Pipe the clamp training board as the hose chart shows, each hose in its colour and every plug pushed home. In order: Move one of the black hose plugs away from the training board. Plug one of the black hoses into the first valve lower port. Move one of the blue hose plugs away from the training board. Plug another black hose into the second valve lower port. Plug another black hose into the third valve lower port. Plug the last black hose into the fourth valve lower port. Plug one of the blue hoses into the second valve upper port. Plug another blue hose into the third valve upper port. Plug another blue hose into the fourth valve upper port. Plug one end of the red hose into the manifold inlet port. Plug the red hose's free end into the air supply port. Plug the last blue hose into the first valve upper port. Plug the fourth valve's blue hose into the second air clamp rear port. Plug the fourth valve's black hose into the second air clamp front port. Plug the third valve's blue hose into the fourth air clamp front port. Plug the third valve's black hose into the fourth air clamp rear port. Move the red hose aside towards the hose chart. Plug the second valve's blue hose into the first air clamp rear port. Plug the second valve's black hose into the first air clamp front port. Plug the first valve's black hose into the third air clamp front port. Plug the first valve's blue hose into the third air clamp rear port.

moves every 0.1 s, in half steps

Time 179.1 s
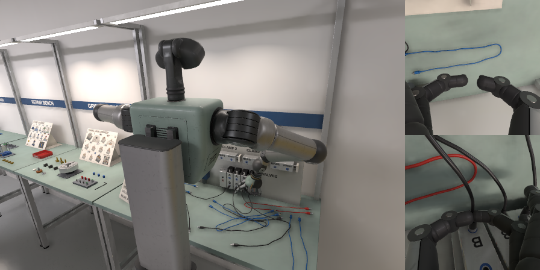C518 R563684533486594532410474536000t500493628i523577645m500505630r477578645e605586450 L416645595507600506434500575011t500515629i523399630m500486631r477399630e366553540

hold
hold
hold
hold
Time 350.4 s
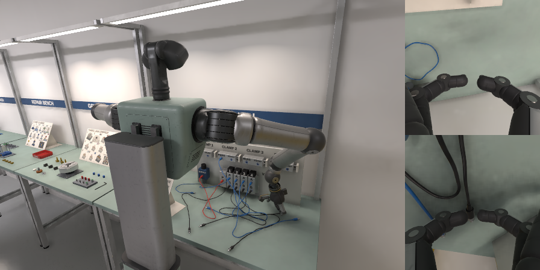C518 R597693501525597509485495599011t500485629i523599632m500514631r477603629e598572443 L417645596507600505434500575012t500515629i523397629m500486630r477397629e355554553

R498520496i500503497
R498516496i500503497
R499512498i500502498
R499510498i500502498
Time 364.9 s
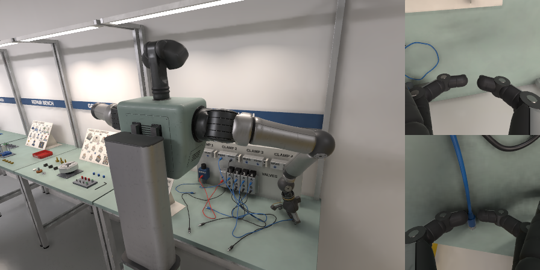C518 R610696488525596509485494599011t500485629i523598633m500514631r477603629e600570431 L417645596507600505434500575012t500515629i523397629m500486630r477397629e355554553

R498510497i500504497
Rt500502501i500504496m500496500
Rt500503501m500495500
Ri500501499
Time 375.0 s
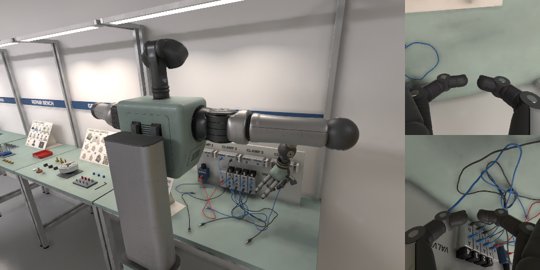C518 R583649485490597520411500454011t500485629i523603629m500514631r477603629e598552402 L417645596506600505434500575012t500515629i523397629m500486630r477397629e355553553

R477524474498464501500
R478522476498466501500
R478522478500466500500
R479520482500464500500
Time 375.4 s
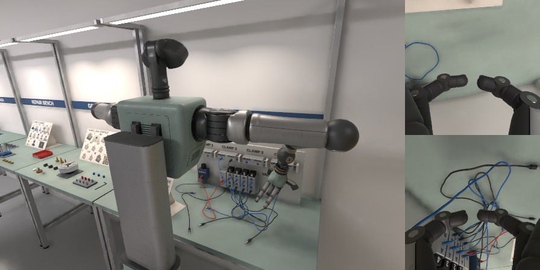C518 R579655480485598516427500432011t500485629i523603629m500514631r477603629e597553402 L417645596506600505434500575012t500515629i523397629m500486630r477397629e355553553

R480518481498464501500
R481518483498466501500
R481520483500466500500
R480522481500464500500e508500518
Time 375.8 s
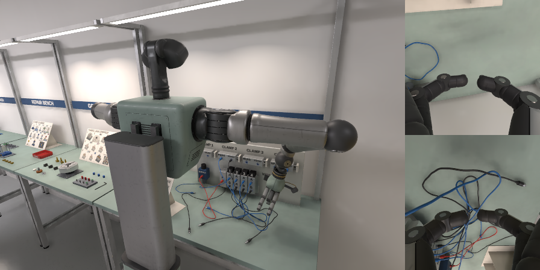C518 R574659476481598510448499415011t500485629i523603629m500514631r477603629e598554405 L417645596506600505434500575012t500515629i523397629m500486630r477397629e355553553

R479520479499464503500
R480518481499466503500
R476522477498466501500
R474522478500466500500
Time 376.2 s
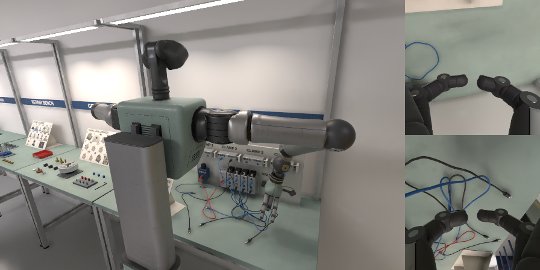C518 R570663473478597505470498405011t500485629i523603629m500514631r477603629e599555408 L417645596507600505434500575012t500515629i523397629m500486630r477397629e355554553

R473522476498466501500
R470524475499464503500
R469524474499464503500
R469524474498466501500
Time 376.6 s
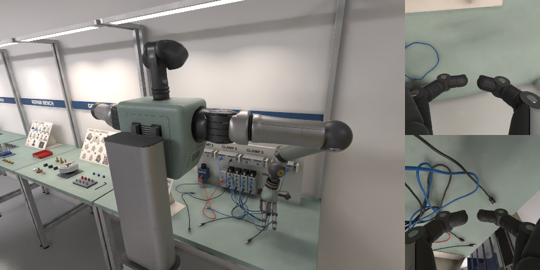C518 R564669468476597498497497400011t500485629i523603629m500514631r477603629e600557412 L417645596506600505434500575012t500515629i523397629m500486630r477397629e355554553

R467524473498466501500
R467526473498464501500
R468526472498464501500
R467528473499466503500
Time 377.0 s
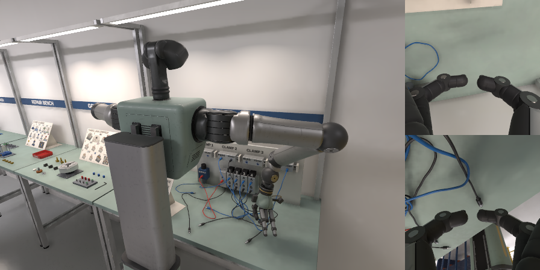C518 R556675461478597489527495404011t500485629i523603629m500514631r477603629e601560418 L417645596506600505434500575012t500515629i523397629m500486630r477397629e355554553

R467528473499466503500
R472528474498470501500
R478528480500476500500
R485530485500484500500
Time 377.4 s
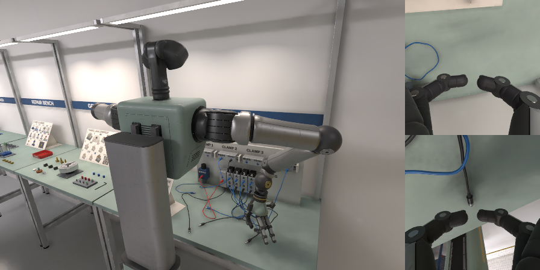C518 R550682456480596483548495412011t500485629i523603629m500514631r477603629e601565425 L417645596506600505434500575012t500515629i523397629m500486630r477397629e355554553

R492528493
R496516497500498500500
hold
hold
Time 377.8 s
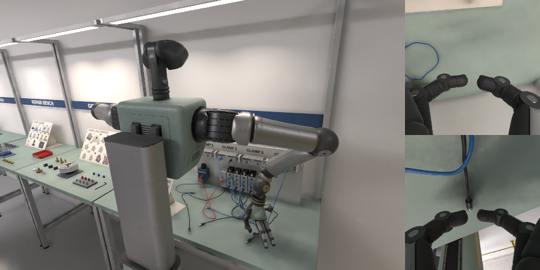C518 R549686455480596482551495414011t500485629i523603629m500514631r477603629e600567427 L417645596506600505434500575012t500515629i523397629m500486630r477397629e355554553

R496512497
R495526498500502500500
R496534500
R496538500500502500500
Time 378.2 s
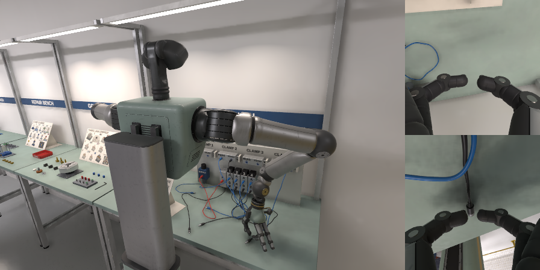C518 R548691455480596482550494414011t500485629i523603629m500514631r477603629e600570430 L417645596507600505434500575012t500515629i523397629m500486630r477397629e355554553

R497532499
R498524496
R498516497
R501512497
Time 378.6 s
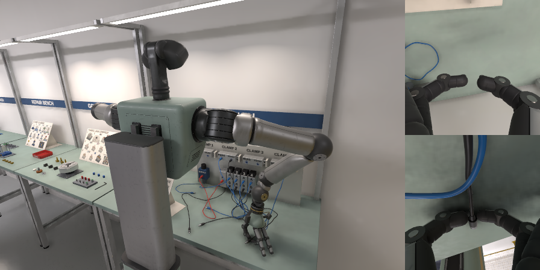C518 R548697456480596482550495414011t500485628i523603629m500514630r477603629e599573432 L417645596507600505434500575012t500515629i523397629m500486630r477397629e355554553

R503512496t500502501m500496500
R503510496t500502502m500496501
Rm500496501
Rt500502502m500496501
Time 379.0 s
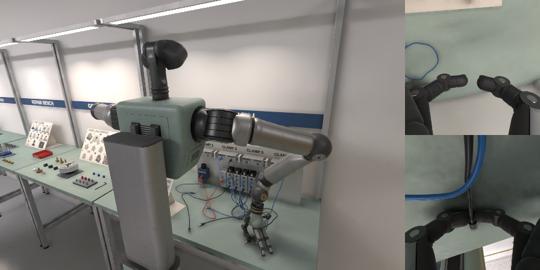C518 R548697456480596483550495414005t500487627i523603629m500510629r477603629e599574432 L417645596507600505434500575012t500515629i523397629m500486630r477397629e355554553

Rm500496501
Rt500502502
Rt500497502m500496501
hold
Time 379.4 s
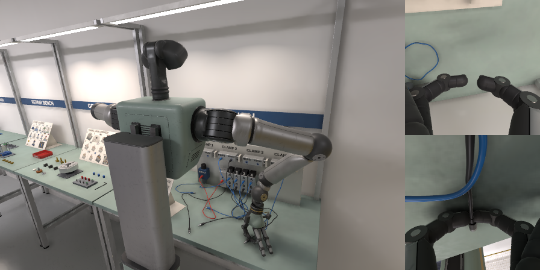C518 R548697456480596483550495414001t500489627i523603629m500507629r477603629e599574432 L417645596507600505434500575012t500515629i523397629m500486630r477397629e355554553

Rm500496501
hold
Rm500496501
hold
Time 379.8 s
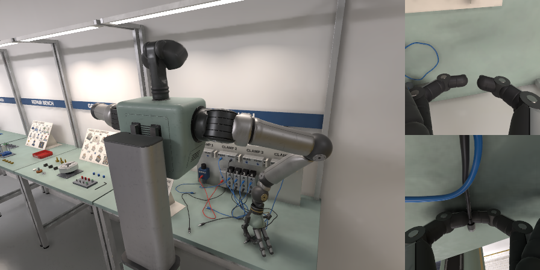C518 R548697456480596483550495414000t500487626i523603629m500505629r477603629e599573432 L417645596507600505434500575012t500515629i523397629m500486630r477397629e355554553

R501508497500502500500
Rm500496501
hold
Rt500501501m500498499r500499501
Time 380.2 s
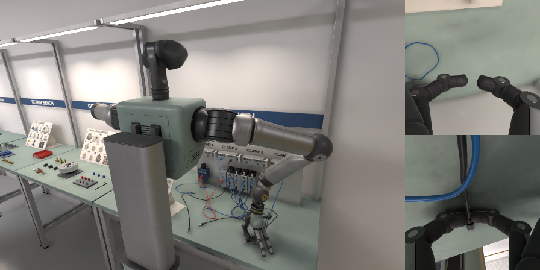C518 R548697456480596483549495413000t500486627i523603629m500503629r477603629e599573431 L417645596507600505434500575012t500515629i523397629m500486630r477397629e355554553

Rt500506499i500497503m500491495r500496504
Rt500510496i500494505m500485489r500494505
R503508496t500511495i500492507m500483488r500494505
Rt500509496i500493506m500484489r500494505
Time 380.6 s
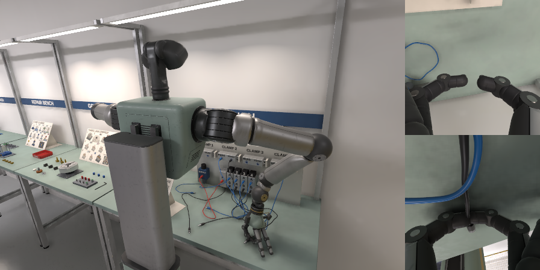C518 R548697456480596483549495413000t500489625i523602630m500501628r477598633e599574432 L417645596507600505434500575012t500515629i523397629m500486630r477397629e355554553

Rm500485490r500494505
Ri500492507r500493505
Ri500491507
R501500497
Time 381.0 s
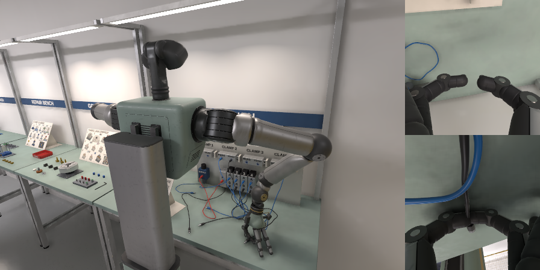C518 R548697456481596482549494413000t500490625i523601631m500501628r477590639e599574432 L417645596507600505434500575012t500515629i523397629m500486630r477397629e355554553

R501486497i500492506r500496503
R500468500501502502500t500509496i500494505m500484489r500495503
R501450502501506502500t500508497i500494505m500486491r500496502
R503430505501512502500t500505499i500493504m500491495r500499500
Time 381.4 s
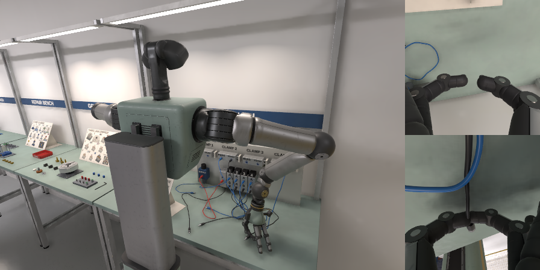C518 R548691456480596483547494412000t500490626i523594636m500502629r477585642e600570429 L417645596506600505434500575012t500515629i523397629m500486630r477397629e355554553

R505414509501520502500t500503500i500494504m500493496r500498501
R505406513501528502500t500505498i500495503m500490494r500496502
R505406513500530500500t500507497i500494504m500488492
R505406513498530501500i500495503m500486491
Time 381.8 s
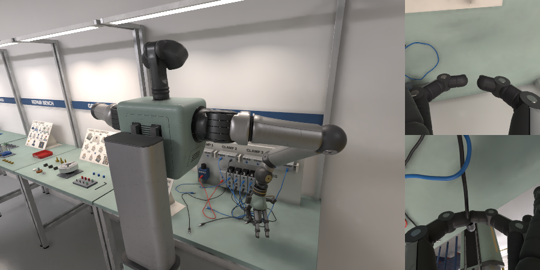C518 R549671459476596488530495405000t500489627i523587641m500502630r477582644e600561417 L417645596507600505434500575012t500515629i523397629m500486630r477397629e355554553

R504406516499532503500t500509495m500485489r500498501
R507408517499532503500t500510494i500499500m500483487r500498501
R507408517499532503500t500511494m500482487
R507412517500532500500i500499500
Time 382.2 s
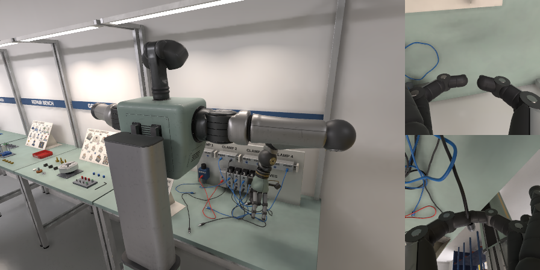C518 R551650463473596494506496400000t500490627i523583643m500502630r477580644e599554406 L417645596507600505434500575012t500515629i523397629m500486630r477397629e355554553

R510414518500532500500i500497501r500499500
R512418521500534500500i500496502
R515422524500536500500i500496502r500499500
R519430526499536498500r500499500
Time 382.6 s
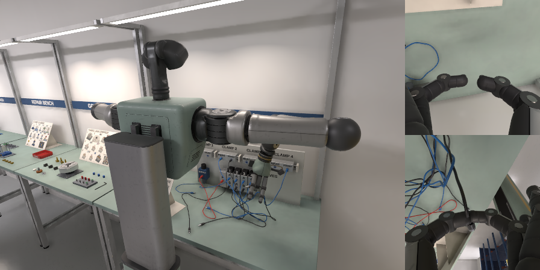C518 R553632468473596502480497402000t500490627i523579645m500502630r477579645e596550399 L417645596507600505434500575012t500515629i523397629m500486630r477397629e355554553

R522438527499536498500m500482486
R524446530499536498500
R526452531500536496500
R529462532499534494500
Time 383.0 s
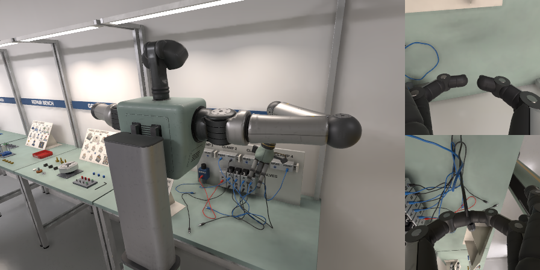C518 R558621474475597508457496410000t500490627i523578645m500502630r477578645e597548399 L417645596506600505434500575012t500515629i523397629m500486630r477397629e355554553

R535474533497534495500t500508496i500499500m500486491r500499501
R538486536497536495500t500504499i500498500m500491495e509488529
R538494536496536493500i500499500e509484534
R538498536496534493500t500505498
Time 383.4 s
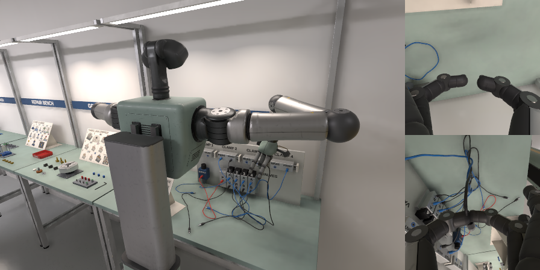C518 R567616483483598512432497427000t500489628i523576645m500502631r477577646e598546405 L417645596506600505434500575012t500515629i523397629m500486630r477397629e355553553

R538500536497534495500i500501500
R535504533499536494500
R531506531500536496500
R526510527501536497500r500501499
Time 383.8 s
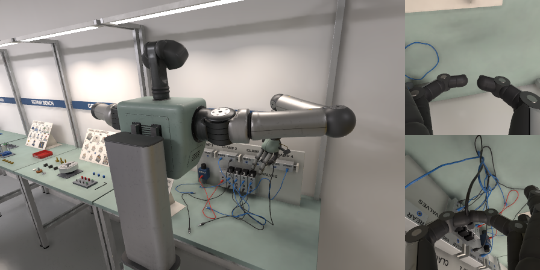C518 R574617490489599513416498445000t500489628i523577645m500502631r477577646e600545412 L417645596506600505434500575012t500515629i523397629m500486630r477397629e355554553

R522514522503536496500
R514516517505536497500
R507520512508536498500
R503524510511534499500
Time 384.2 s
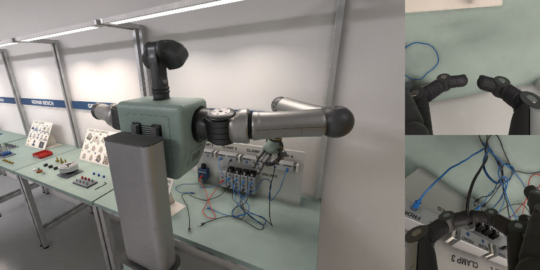C518 R579621496496598519403501474000t500489628i523577645m500502631r477578645e600546413 L417645596506600505434500575012t500515629i523397629m500486630r477397629e355554553

R502528508512534498500t500507496m500489492
R512534518512530498500t500506497m500490493r500499501
R530542534511522496500m500489493
R534540536508522498500t500508496m500487491
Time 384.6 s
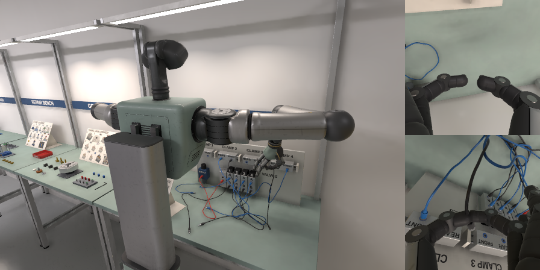C518 R583629501503596527400504496000t500489628i523577645m500502631r477578645e600549413 L417645596507600506434500575012t500515629i523397629m500486630r477397629e355554553

R522526527503530501500t500509495m500485489e506498531 Le502500504
R510512518499534503500t500510494m500483488
R504504511499536503500t500511493m500482486r500501499
R504506507499534503500m500481485
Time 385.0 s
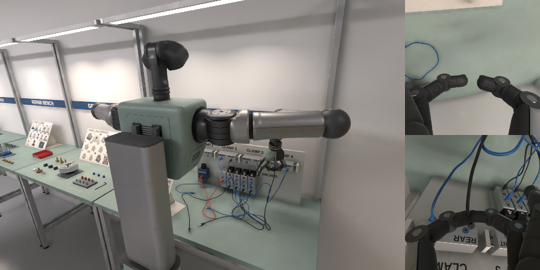C518 R586633506507596526402502521000t500490628i523577645m500502631r477577646e601548419 L417645596506600505434500575012t500515629i523397629m500486630r477397629e355554553

R505510509499528503500t500510494m500482487
R507514512499520503500m500484488r500499500
R510520517501512502500t500506497i500499500m500489493
R508518514t500505498m500490494
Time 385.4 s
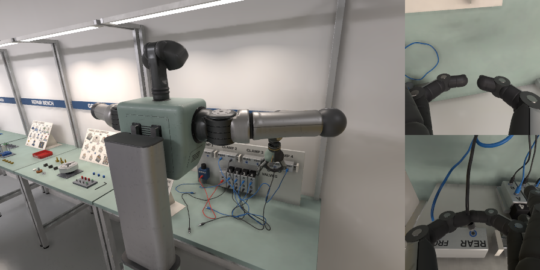C518 R588637509509597524407500537000t500490628i523577645m500502631r477577645e602549424 L417645596507600505434500575012t500515629i523397629m500486630r477397629e355554553

R503506505500500500500r500501500
Ri500501500
hold
hold
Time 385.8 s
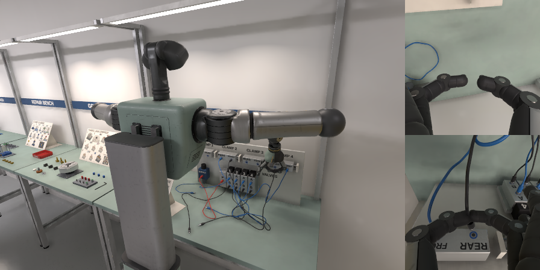C518 R589638510509597524407500537000t500490629i523577645m500502631r477578645e602549425 L417645596506600505434500575012t500515629i523397629m500486630r477397629e355554553

hold
R502496508
R505494518
R505498518
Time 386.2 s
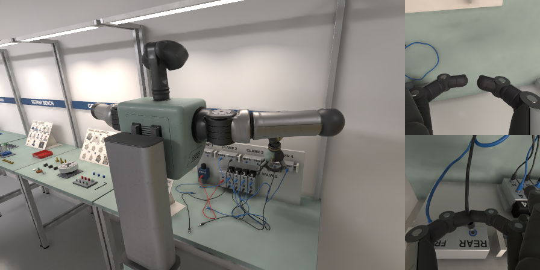C518 R589637512509597524407500537000t500490629i523577645m500502631r477578645e602549427 L417645596506600505434500575012t500515629i523397629m500486630r477397629e355554553

R505502513
R506502510
R506500510
Rt500506497m500489493
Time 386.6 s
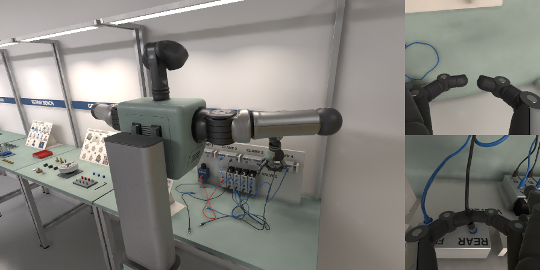C518 R590638515509597524407500537000t500490628i523577645m500502631r477578645e602549430 L417645596507600505434500575012t500515629i523397629m500486630r477397629e355554553

R501498506t500507496m500487491
Rt500509495m500485490
Rt500510494m500484488
Rt500511493m500481486
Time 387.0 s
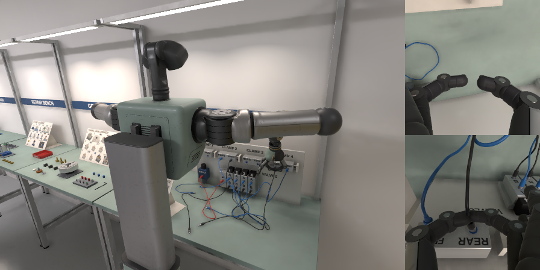C518 R591638515509597524407500537000t500490628i523577645m500502631r477578645e602549430 L417645596507600505434500575012t500515629i523397629m500486630r477397629e355554553

R498498508t500512493m500481485
R494498510
R493498513
R494498515
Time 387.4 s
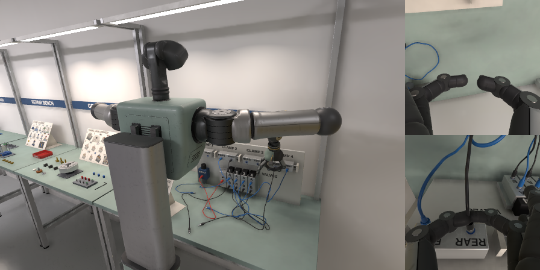C518 R590638515510597524407500537000t500490628i523577645m500502630r477578645e602550431 L417645596507600506434500575012t500515629i523397629m500486630r477397629e355554553

R500498521
R505496525
R508496527
R509496534
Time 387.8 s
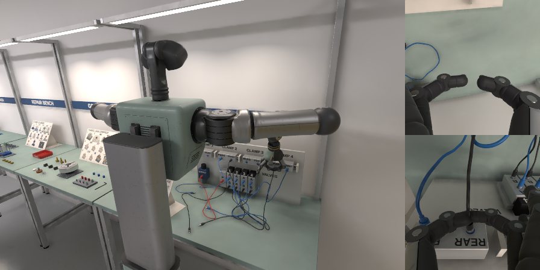C518 R590638516510597523407500537000t500490627i523577645m500502630r477578645e602550433 L417645595507600506434500575012t500515629i523397629m500486630r477397629e355554553

R510496535t500511494
R510494535
R509494536
hold
hold
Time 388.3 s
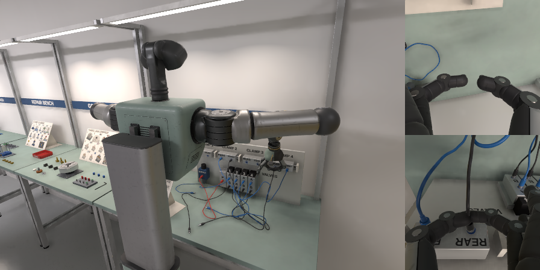C518 R590638516510597523407500538000t500490627i523577645m500502630r477578645e602550433 L417645595507600506434500575012t500515629i523397629m500486630r477397629e355554553

R508496535
R508498535
R508500535
R505500534
R505496534
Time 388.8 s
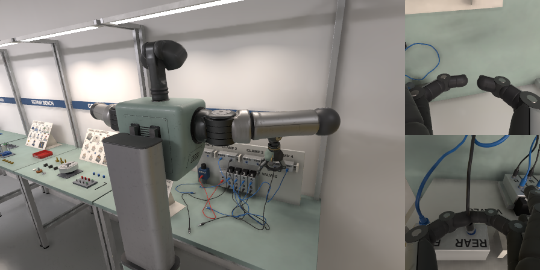C518 R590639516510597524407500538000t500490627i523577645m500501630r477578645e602550433 L417645595507600506434500575012t500515629i523397629m500486630r477397629e355554553

R507492533
R506490527
R506488527
hold
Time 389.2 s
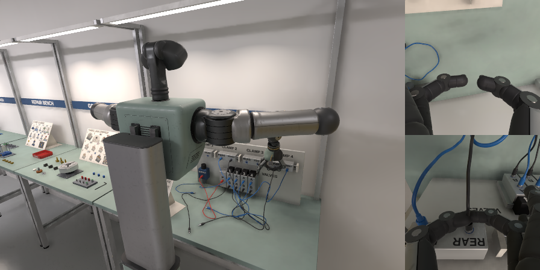C518 R590639517510597523407500537000t500490627i523577645m500501630r477578645e602550434 L417645596507600506434500575012t500515629i523397629m500486630r477397629e355554553

R507492526
hold
hold
R500492509
R494492497m500481486
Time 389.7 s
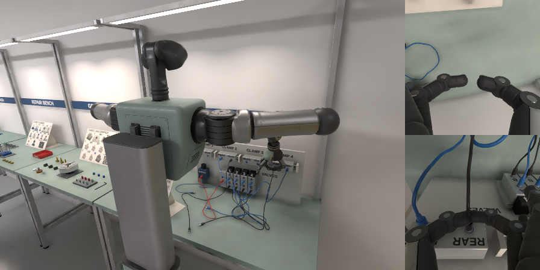C518 R590638517510597524407500538000t500490628i523577645m500501630r477578645e602550433 L417645596507600506434500575012t500515629i523397629m500486630r477397629e355554553

R494496494t500508496i500507497m500488491r500507497
R494496494t500501499i500516490m500501497r500514492
Rt500496501i500518489m500511500r500518489
Rt500495501m500512500r500516490
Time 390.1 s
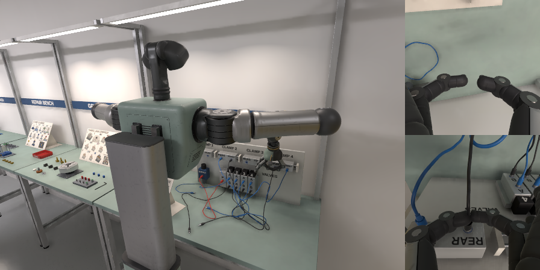C518 R589638517510597524407500537000t500490628i523587640m500503630r477586641e602550431 L417645597506600505434500575012t500515629i523397629m500486630r477397629e355554553

Rt500494501i500511492m500512500r500513490
Ri500508494m500505501
Rt500498500
R501498497t500501500m500499500
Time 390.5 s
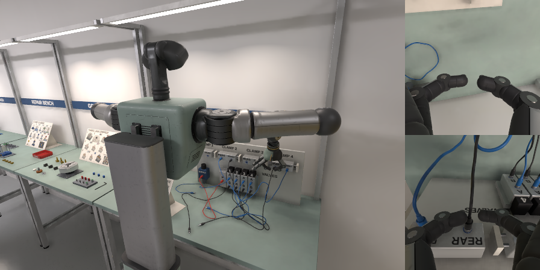C518 R589638516509597524407500537013t500484629i523602630m500515631r477602630e602550431 L417645596507600505434500575012t500515629i523397629m500486630r477397629e355554553

R499488494t500501500
R493476488m500499500e499486494
R479472482500494500500
R462478480498488501500
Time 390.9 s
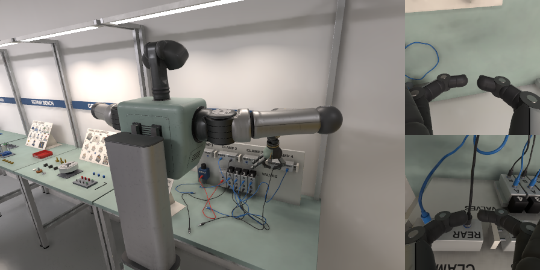C518 R588635515509597524407500536012t500485629i523602630m500514631r477602629e602548429 L417645596506600505434500575012t500515629i523397629m500486630r477397629e355553553

R439496481497478504500
R425516484497472504500
R417530486499468503500
R415536487501468502500
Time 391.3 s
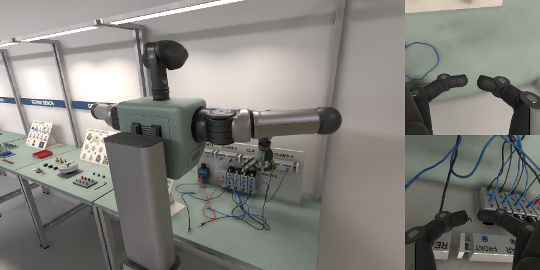C518 R572636511503597524401499516011t500485629i523602630m500514631r477602629e602549431 L417645596507600505434500575012t500515629i523397629m500486630r477397629e355553553

R414542486501468502500
R417544486504470503500e499516530
R418548484505472502500e499524528
R420548483507474501500e495536528
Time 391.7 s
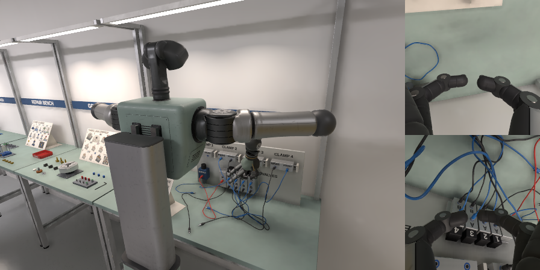C518 R553647509496596526400498493011t500485629i523602629m500514631r477602629e602554438 L417645596507600505434500575012t500515629i523397629m500486630r477397629e355553553

R417550482508474502500e491538530
R418550484508474502500
R418550484505472502500
R418550484503472501500
